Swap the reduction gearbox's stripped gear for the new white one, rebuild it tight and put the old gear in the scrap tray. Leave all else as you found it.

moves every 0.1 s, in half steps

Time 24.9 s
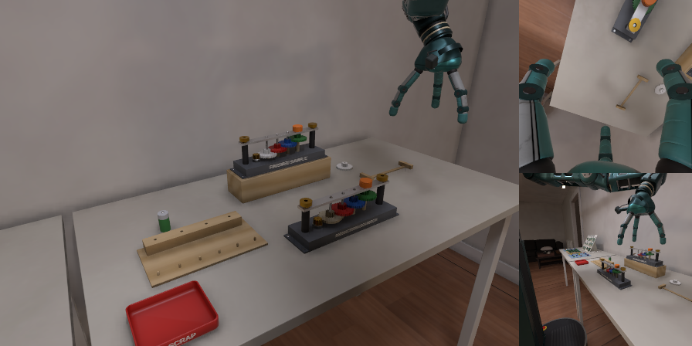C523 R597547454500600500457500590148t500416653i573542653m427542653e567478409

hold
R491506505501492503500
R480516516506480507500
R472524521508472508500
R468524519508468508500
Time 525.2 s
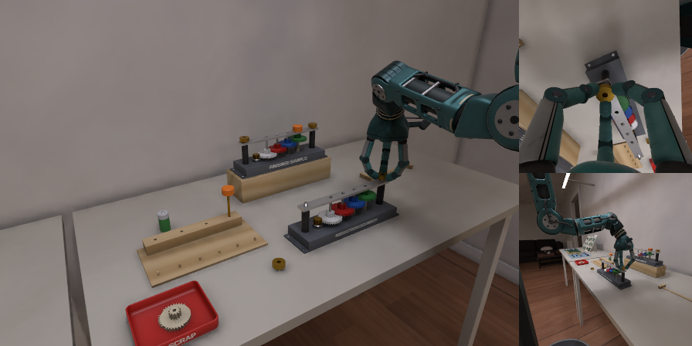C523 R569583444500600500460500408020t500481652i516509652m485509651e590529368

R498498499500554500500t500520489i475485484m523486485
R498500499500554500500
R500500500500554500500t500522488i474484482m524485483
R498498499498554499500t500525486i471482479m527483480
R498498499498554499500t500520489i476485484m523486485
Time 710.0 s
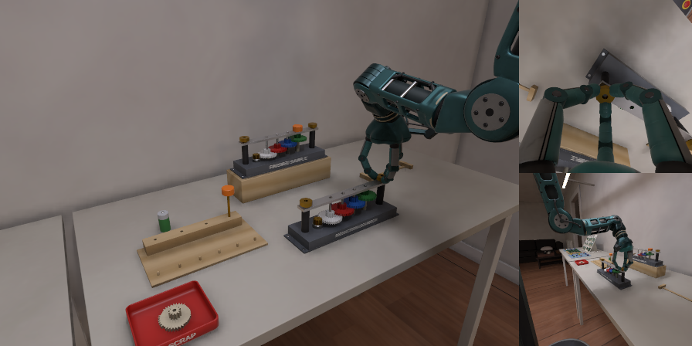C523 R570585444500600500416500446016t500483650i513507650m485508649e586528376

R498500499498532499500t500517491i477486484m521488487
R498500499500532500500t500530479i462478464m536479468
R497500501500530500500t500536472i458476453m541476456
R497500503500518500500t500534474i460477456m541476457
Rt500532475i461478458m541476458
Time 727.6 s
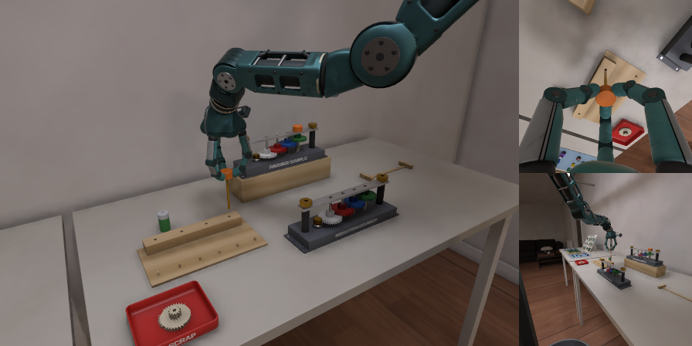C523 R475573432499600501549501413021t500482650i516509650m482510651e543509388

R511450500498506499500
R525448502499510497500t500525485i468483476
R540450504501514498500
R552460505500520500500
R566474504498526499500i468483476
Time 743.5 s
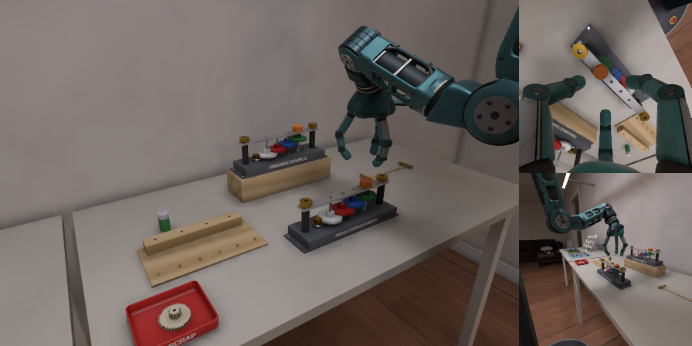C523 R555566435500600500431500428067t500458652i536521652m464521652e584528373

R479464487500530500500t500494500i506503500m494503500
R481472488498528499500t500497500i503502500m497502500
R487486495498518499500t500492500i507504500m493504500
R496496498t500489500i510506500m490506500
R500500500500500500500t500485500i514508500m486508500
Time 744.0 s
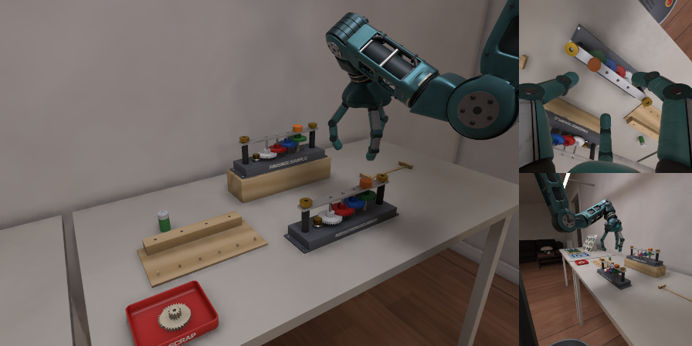C523 R551561433500600500419500441089t500447652i545526653m455526652e579527377

Rt500483500i515509500m485509500
Rt500483500i516509500m484509500
Rt500483500i516509500m484509500
Rt500487500m488507500
Rt500493500
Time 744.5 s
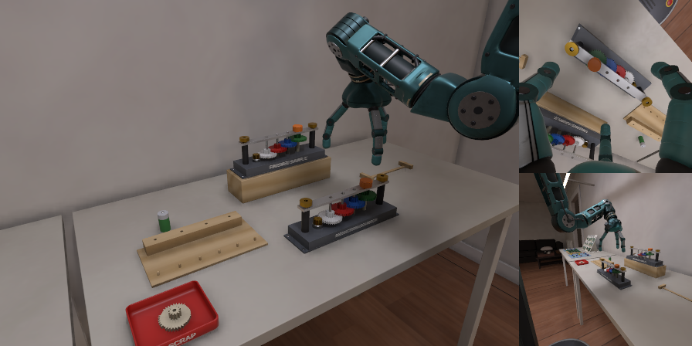C523 R551561433500600500420500440141t500421652i568539653m432539653e580527377

Ri502501500m498501500
hold
Rt500501500i499500500m501499500
R500492500500492500500t500496500i504502500m497502500
R499482502500478500500t500495500m496502500
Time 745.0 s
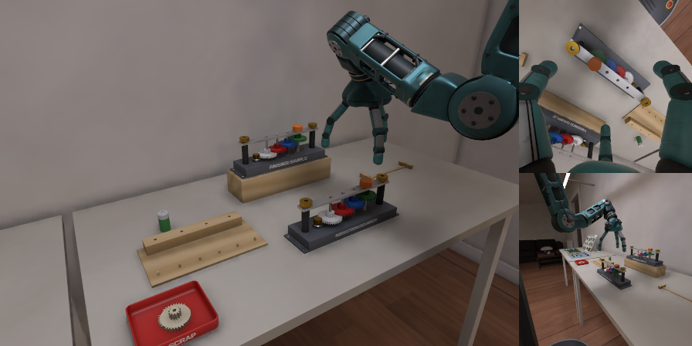C523 R551561433500600500421500439144t500420652i569540653m431540653e580527377

R499476502500472500500i504502500
R500474500500470500500
R498474499500470500500
R497474501500472500500
R497474501500472500500
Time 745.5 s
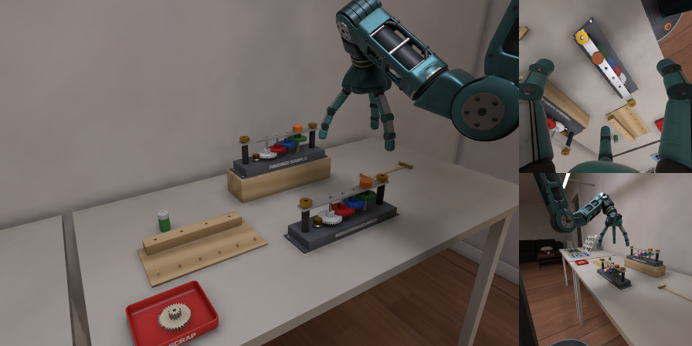C523 R551553433500600500443500418148t500415652i573542653m427542653e580527376

R499474502500470500500
R500482500500478500500
hold
R500498500
hold
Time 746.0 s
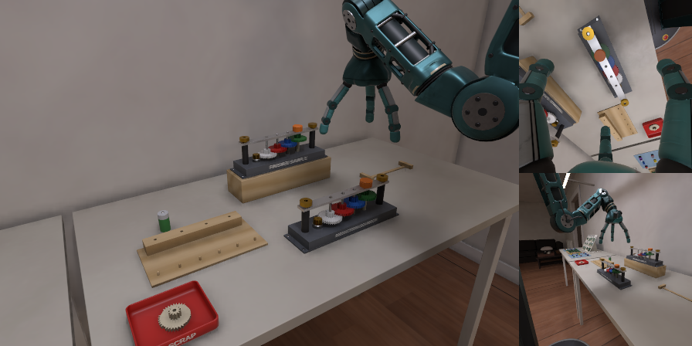C523 R551550433500600500454500411148t500415652i573542653m427542653e581527376

hold
hold
hold
hold
hold
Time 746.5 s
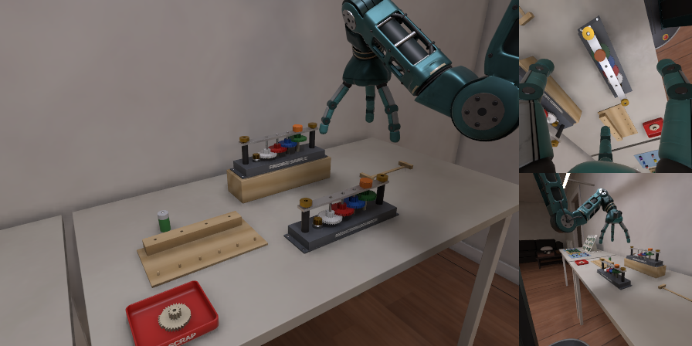C523 R551550433500600500453500412148t500415652i573542653m427542653e581527376

done
